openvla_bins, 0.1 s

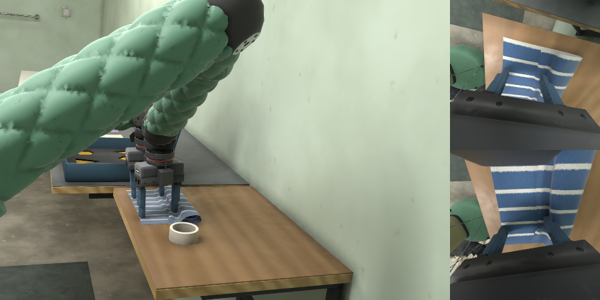R -163 146 1249, -6 96 26, 85 -9 51, 75. L -206 113 1363, -4 96 27, 95 -5 32, 63. Camera 476, 11 -96 -24

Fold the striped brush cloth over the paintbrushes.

129 128 128 128 128 128 186 129 128 128 129 128 129 153
